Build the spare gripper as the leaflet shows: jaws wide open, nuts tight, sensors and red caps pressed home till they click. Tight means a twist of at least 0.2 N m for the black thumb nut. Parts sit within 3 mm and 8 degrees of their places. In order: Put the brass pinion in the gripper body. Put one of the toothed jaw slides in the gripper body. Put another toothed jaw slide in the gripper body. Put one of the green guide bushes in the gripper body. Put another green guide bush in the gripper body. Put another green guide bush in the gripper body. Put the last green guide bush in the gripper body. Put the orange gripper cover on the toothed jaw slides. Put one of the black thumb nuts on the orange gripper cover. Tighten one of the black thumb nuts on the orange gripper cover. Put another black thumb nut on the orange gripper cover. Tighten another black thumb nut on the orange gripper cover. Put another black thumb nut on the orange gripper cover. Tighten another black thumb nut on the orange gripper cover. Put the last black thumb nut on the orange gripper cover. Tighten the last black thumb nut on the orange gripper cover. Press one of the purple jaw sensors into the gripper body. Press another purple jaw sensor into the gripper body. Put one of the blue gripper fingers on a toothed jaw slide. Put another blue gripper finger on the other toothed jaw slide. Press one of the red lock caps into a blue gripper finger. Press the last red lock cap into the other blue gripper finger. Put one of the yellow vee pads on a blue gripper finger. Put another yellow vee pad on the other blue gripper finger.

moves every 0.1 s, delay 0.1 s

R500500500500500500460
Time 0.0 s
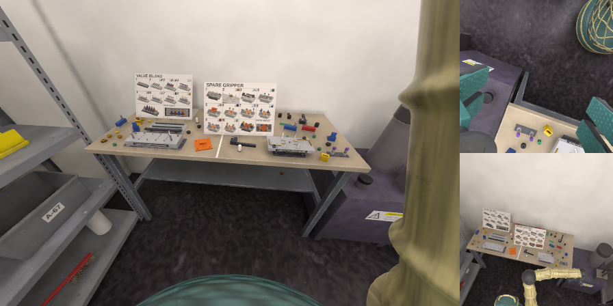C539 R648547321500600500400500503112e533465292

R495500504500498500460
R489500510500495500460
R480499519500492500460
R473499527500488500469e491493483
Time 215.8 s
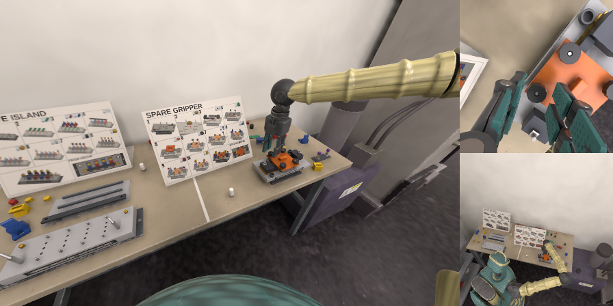C539 R545599378500600500575500434037e637512306

R499500500500447500500e508518506
R499500500500447500500
R500501499500448500500e507517505
R500500500500448500500
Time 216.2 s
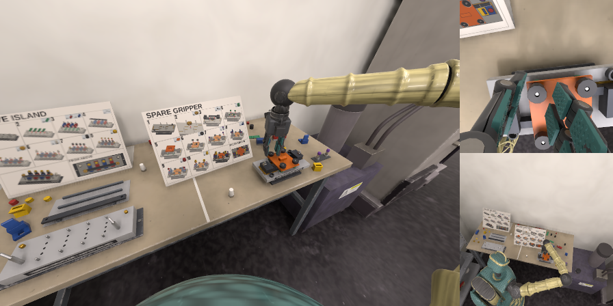C539 R545599378500600500600500509037e640520309

R500500500500448500500e506515504
R499500500500457500500
R499500500500476500500
R500500500500490500500
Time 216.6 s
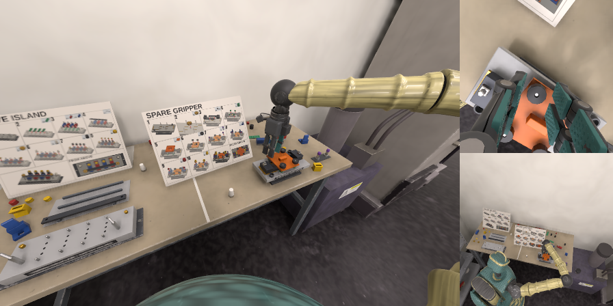C539 R545599378500600500571500570037e643526311

R500499500500495500500
R500499500500496500500
R499500500500496500500
R499500500500495500500
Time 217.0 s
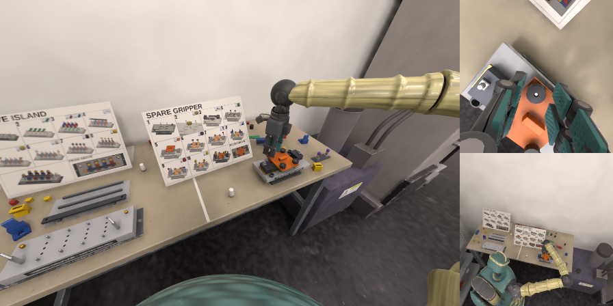C539 R545599378500600500565500576037e643526311

R497500499500494500500e504517506
R496500499500494500500e509539513
R499502500499495500500e511552515
R503503500500497500500e510552512
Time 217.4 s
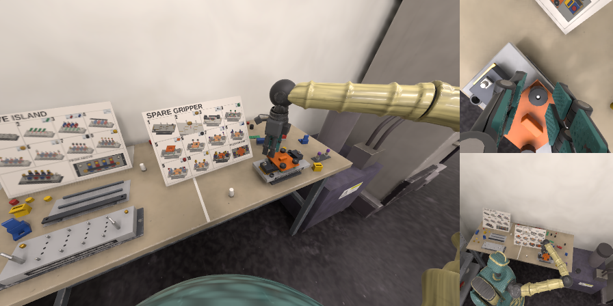C539 R544599378500600500558500581037e645534313

R503508500e508535506
R501513500500500500463
R499510500
hold
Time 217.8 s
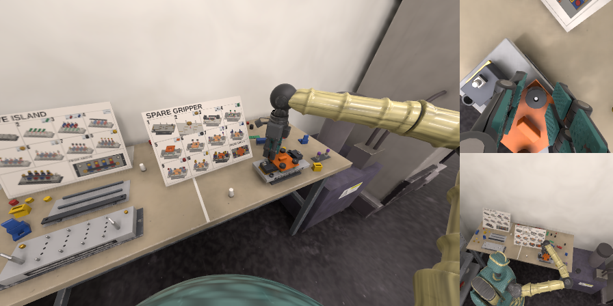C539 R545603378500600500557500582030e648549317

hold
hold
hold
R499499499500511500500
R499499499500525500500
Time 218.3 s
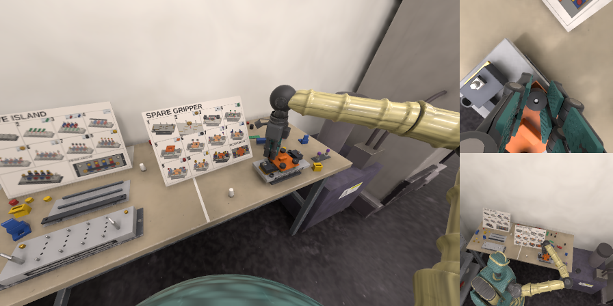C539 R545604378500600500557500582022e648550317

R499499499500537500500e499495499
R499499499500546500500
R499499499500551500500e499492498
R499499499500552500500
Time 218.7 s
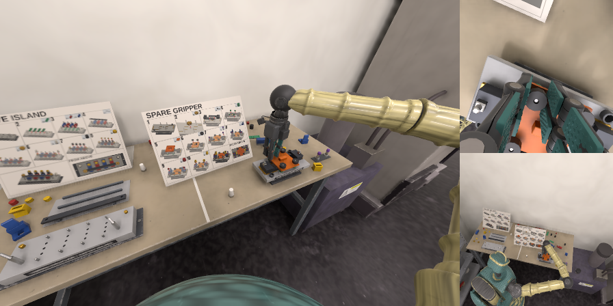C539 R545603378500600500590500543022e647547316

R499499499499551500500e499494499
R499499499499551500500
R499499499500551500500e498491498
R499499499500552500500
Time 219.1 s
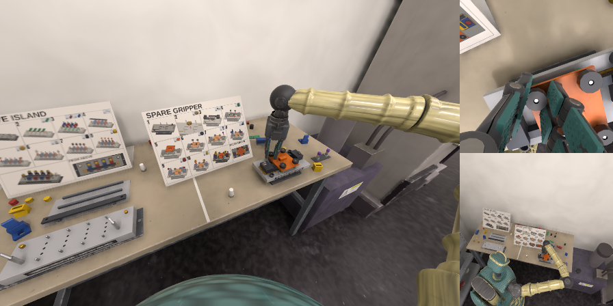C539 R545603378500600500594500466022e647543315

R499499499500551500500e498491498
R499499499500551500500
R499499499500551500500e498491498
R499499500500552500500
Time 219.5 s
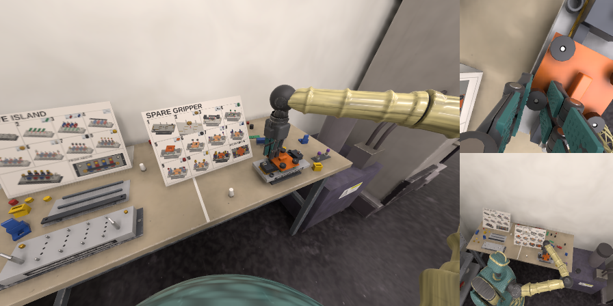C539 R545603378500600500543500410022e646539314

R499499500500551500500e498491498
R499499500500551500500
R499499500500551500500e498490497
R499499500500551500500
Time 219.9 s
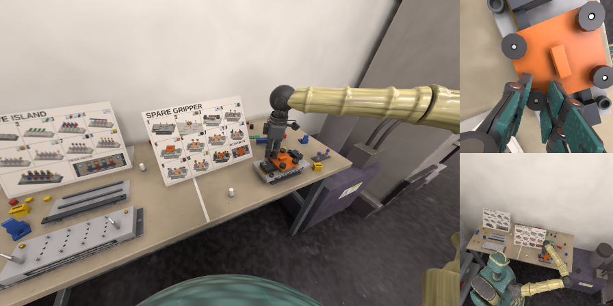C539 R545604378501600500466500406022e645534313

R499499500500551500500e497489497
R499499500500552500500
R499499500500552500500e497488497
R499499500500551500500
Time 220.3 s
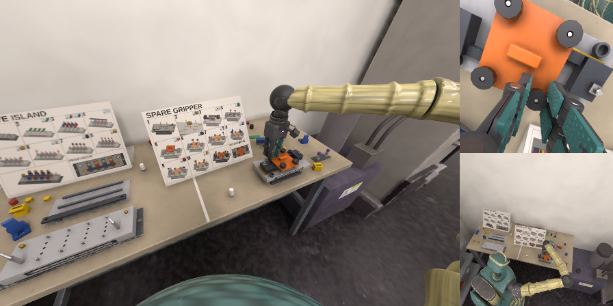C539 R545603378500600500409500458022e643529312

R499499500500551500500e496488497
R499499500500551500500
R499499500500551500500e495487496
R499499500500551500500
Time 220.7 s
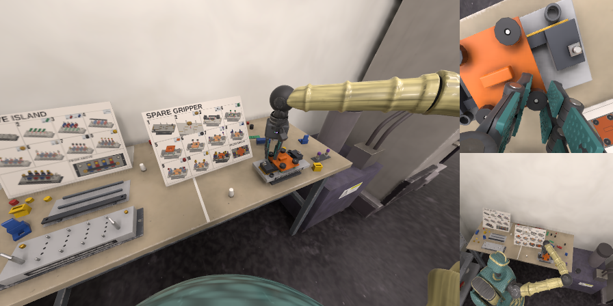C539 R545604378500600500406500534022e641524311

R499499500500551500500e494486496
R499499500500551500500e494486496
R499499500500551500500e492484496
R499499500500551500500e491483495
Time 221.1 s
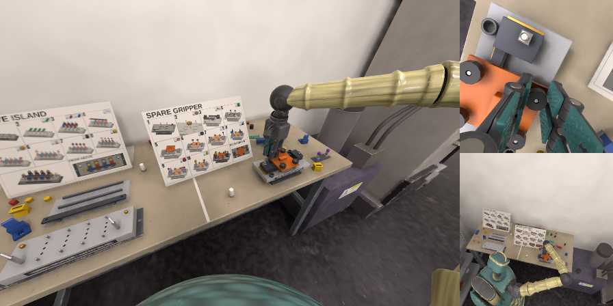C539 R545604378500600500458500591022e638517309

R499499500500544500500e492485496
R499499500500530499500
R499499500500519499500
R499499500500515500500e498496498
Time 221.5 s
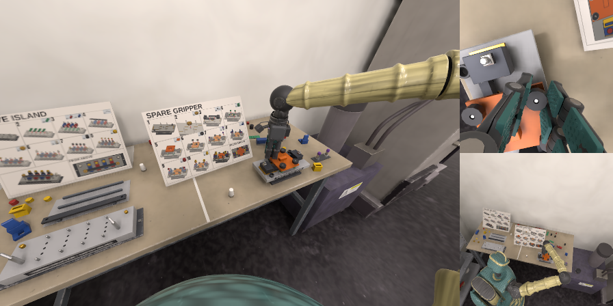C539 R545604378500600500520500598022e635511307

R499499500500514500500
R499499500500514500500
R498499499500515500500e483475494
R498499499500515500500e461448486
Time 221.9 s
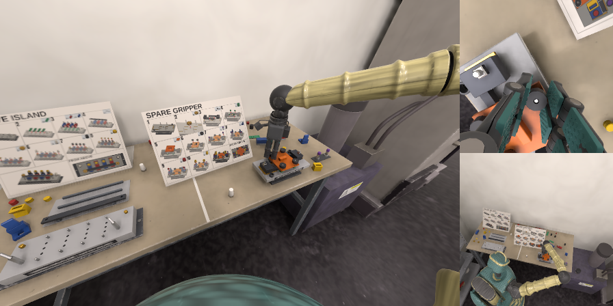C539 R545604378500600500542500591022e633508307

R498499499500515500500e441434481
R498499499500517499500e431437480
R498499499500518499500e429447483
R498499499500518499500e430457486
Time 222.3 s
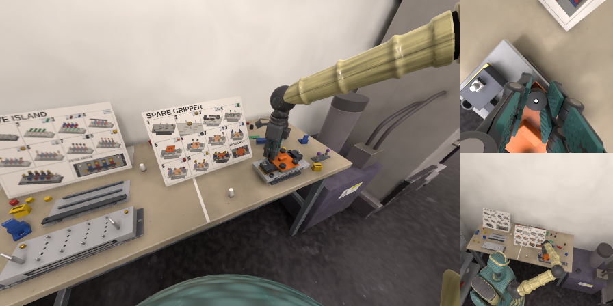C539 R545604378499600500563501578022e612484300

R498499499500519498500e433465488
R498499499500519498500e436473490
R499500499500521499500e430477490
R499500499500524499500e422480490
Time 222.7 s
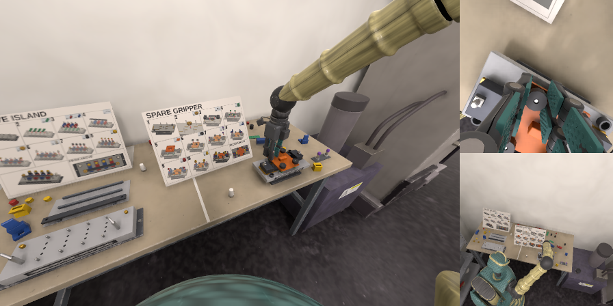C539 R545604378499600500582501557022e585469295

R498500499499526498500e419486491
R499500499499527498500e419493493
R499500499500528498500e418499494
R499500499500527498500e419506496
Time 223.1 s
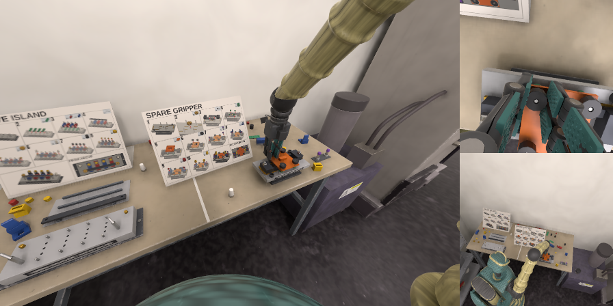C539 R545603378499600500598501521022e553463291

R499500499500519498500e437508497
R499500499500509498500
hold
hold
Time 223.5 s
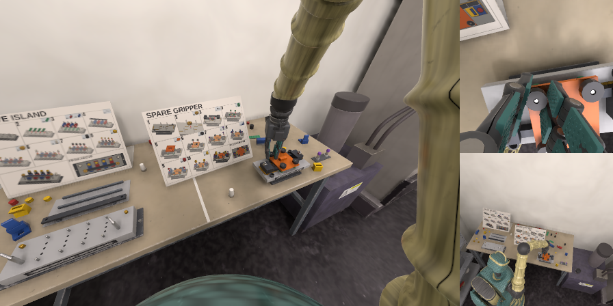C539 R545603378500600500600500492022e530465290

R499500500500499500510
R499500500500499500508
hold
hold
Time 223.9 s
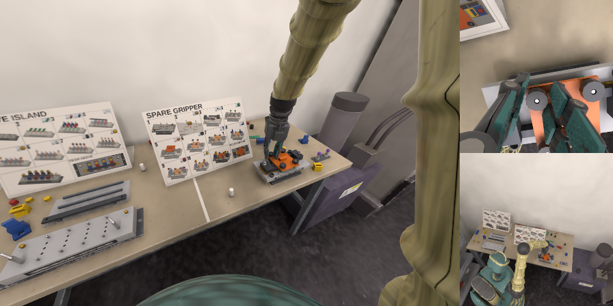C539 R545603378500600500600500492030e529465291

R500498499
R500491499500496500500
R500486500500488500507
R500490500499469500500
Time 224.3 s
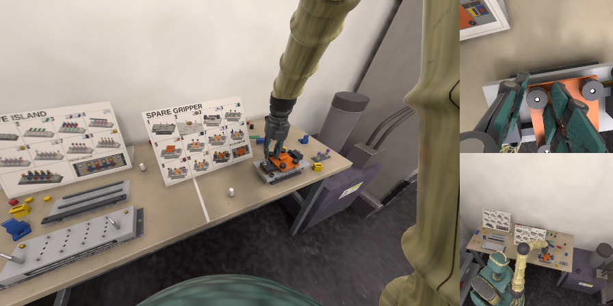C539 R545602378500600500600500495030e530464289

R500498500499451500500
R500501500500444500500e554496503
R500500500500443500500
R499499500500444500500e556502505
